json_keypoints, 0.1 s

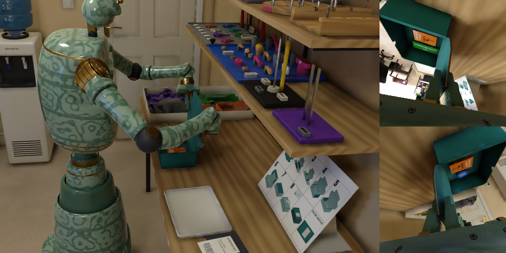R 503 -154 918, 3 73 -69, -99 11 8, 9. L 512 127 920, -4 -73 -68, 100 2 -7, 10. Base. Camera 117 -1636 1689, 20 88 -43, 98 -20 4
{"right": {"points": [499.8, -241.2, 1000.4, 517.5, -155.6, 916.9, 489.0, -152.3, 919.2]}, "left": {"points": [516.4, 214.4, 1001.6, 527.0, 127.0, 918.8, 497.4, 126.4, 920.9]}, "base": [0.0, 0.0, 0.000]}

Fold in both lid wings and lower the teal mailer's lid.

{"right": {"points": [486.9, -236.6, 1004.6, 513.5, -157.1, 917.6, 484.9, -150.6, 919.8]}, "left": {"points": [503.0, 211.9, 1004.7, 522.9, 129.4, 918.6, 493.5, 125.4, 920.8]}, "base": [0.0, 0.1, 0.000]}
